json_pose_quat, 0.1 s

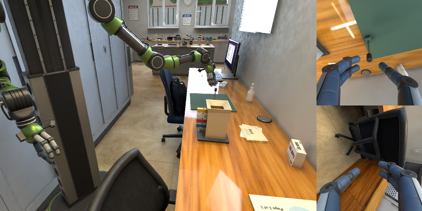R 300 -192 168, 74 16 -66, 63 18 75, 42, tips 0 -30 145, 12 29 147, -12 29 147. L 380 884 213, 32 14 -94, -24 97 6, 42, tips 0 31 146, 12 -29 147, -12 -29 147. Base. Camera 939 -296 600, -63 66 -41, 73 68 -1
{"right": {"position": [0.300, -0.192, 0.168], "rotation": [0.267, 0.556, 0.721, 0.316], "gripper": 0.042, "thumb": [0.000, -0.030, 0.145], "index": [0.012, 0.029, 0.147], "middle": [-0.012, 0.029, 0.147]}, "left": {"position": [0.380, 0.884, 0.213], "rotation": [0.170, -0.112, 0.978, 0.051], "gripper": 0.042, "thumb": [0.000, 0.031, 0.146], "index": [0.012, -0.029, 0.147], "middle": [-0.012, -0.029, 0.147]}, "base": [0.000, 0.000, 0.000]}

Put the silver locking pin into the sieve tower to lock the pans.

{"right": {"position": [0.301, -0.192, 0.168], "thumb": [0.000, -0.030, 0.146]}, "left": {"position": [0.381, 0.885, 0.210], "rotation": [0.171, -0.113, 0.977, 0.053], "gripper": 0.043, "thumb": [0.000, 0.031, 0.145], "middle": [-0.012, -0.030, 0.147]}}
